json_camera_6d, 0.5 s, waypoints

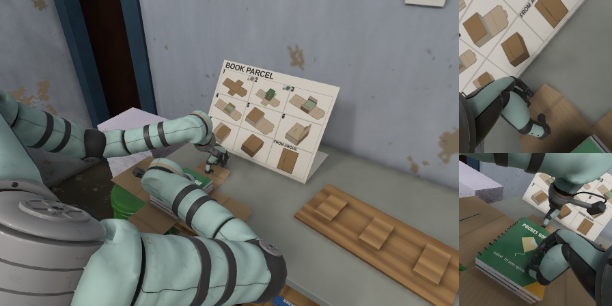R -136 120 835, -24 67 71, 60 -47 65, 0, tips 17 31 86, 17 41 87, 6 38 52. L -41 57 965, -10 88 46, -59 32 -74, 26, tips 13 -13 90, 13 -67 91, 5 -36 63. Base. Camera 1433, 0 -82 -58
{"right": {"position": [-0.136, 0.120, 0.835], "rotation": [-0.760, -0.582, 0.289, 0.604, -0.468, 0.646], "gripper": 0.000, "thumb": [0.017, 0.031, 0.086], "index": [0.017, 0.041, 0.087], "middle": [0.006, 0.038, 0.052]}, "left": {"position": [-0.041, 0.057, 0.965], "rotation": [0.798, 0.348, -0.492, -0.595, 0.321, -0.737], "gripper": 0.026, "thumb": [0.013, -0.013, 0.090], "index": [0.013, -0.067, 0.091], "middle": [0.005, -0.036, 0.063]}, "base": [0.000, 0.000, 0.000]}

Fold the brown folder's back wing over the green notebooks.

{"right": {"position": [-0.135, 0.132, 0.844], "rotation": [-0.757, -0.582, 0.297, 0.608, -0.462, 0.646], "gripper": 0.000, "thumb": [0.016, 0.038, 0.086], "index": [0.017, 0.038, 0.087], "middle": [0.006, 0.038, 0.052]}, "left": {"position": [-0.043, 0.056, 0.958], "rotation": [0.795, 0.347, -0.498, -0.585, 0.219, -0.781], "gripper": 0.014, "thumb": [0.013, -0.013, 0.090], "index": [0.017, -0.043, 0.080], "middle": [0.005, -0.036, 0.062]}, "base": [0.000, 0.000, 0.000]}
